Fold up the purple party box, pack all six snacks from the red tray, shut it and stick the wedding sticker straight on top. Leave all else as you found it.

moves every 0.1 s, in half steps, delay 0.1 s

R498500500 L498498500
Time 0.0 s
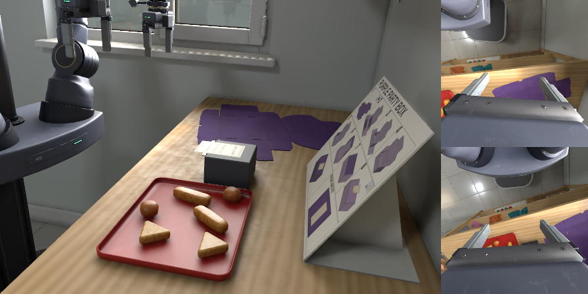C523 R424540480500600500540500591110e355474445 L452552566500600499541501591110e377479583

R498494498 L498494500
R498478498e500482500 L498480498e500482500
R498462500e500464500 L498462498e500464500
R498452500e500456500 L498452500e500456500
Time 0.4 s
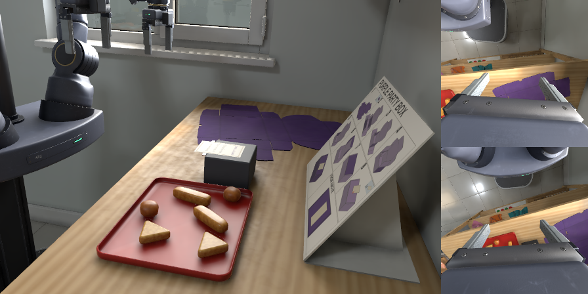C523 R424537480500600500540500591110e355473445 L452549566500600499541501591110e377478583

R498452500e500458500 L498452500e498458500
R498456498e500458500 L498454498e500458500
R498472498e500460500 L498470498e502460500
R498486498e500476500 L498486500e502476500
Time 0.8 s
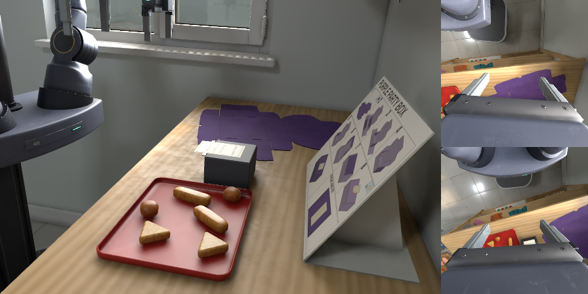C523 R424527480500600500540500591110e355464445 L452539566500600499541501591110e377469583

hold
hold
hold
R498498500
B500501501
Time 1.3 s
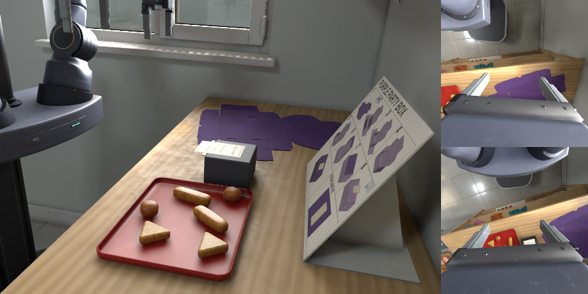C523 R424527480500600500540500591110e355461445 L452539566500600499541501591110e377466583

B499509505
B497521512
B495535520
B493547526
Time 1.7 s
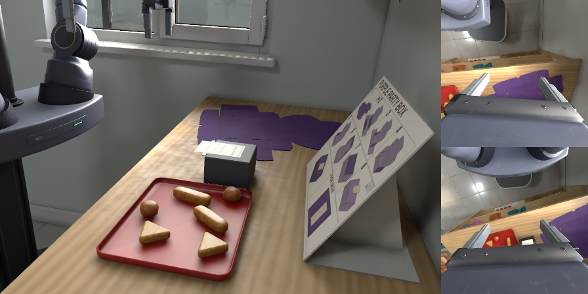C523 R426527484500600501539500592110e357461449 L452538570500600500540500592110e377466587

B491555530
B490560534
B490559534
B491554531
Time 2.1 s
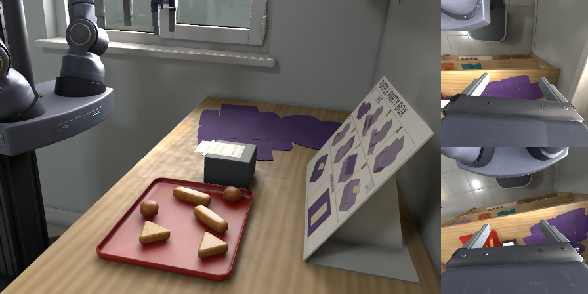C523 R434527514500600500531500595110e369461472 L452539602500600500531500595110e376466611

B492547527
B494538521
B497524513
hold
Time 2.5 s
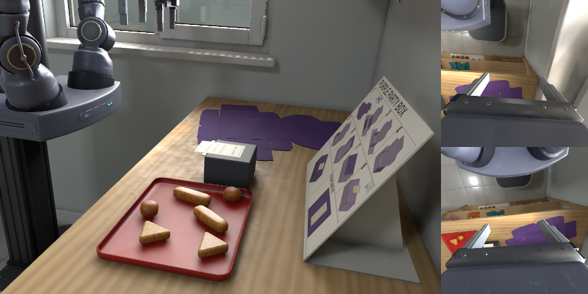C523 R439527542500600500523500597110e377461493 L450539631500600499524501597110e373466633

hold
hold
hold
hold
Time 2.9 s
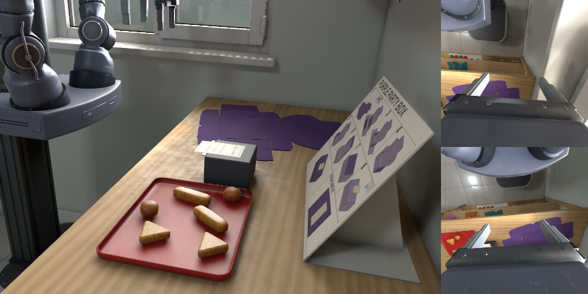C523 R439527543500600500522500598110e378461496 L449539633500600500523500597110e373466635

hold
hold
hold
R519514491504508497494 L519514495500488498494
